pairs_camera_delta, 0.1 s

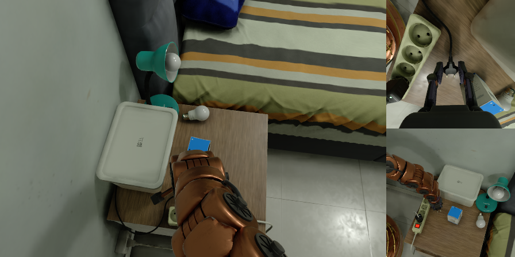R -20 182 815, -6 39 92, -55 -78 30, 34. Camera 860, 0 -43 -90

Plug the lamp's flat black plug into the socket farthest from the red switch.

position x=-2 y=+6 z=-20 rotation rx=-6.7 ry=-7.8 rz=+2.7 grip=-12
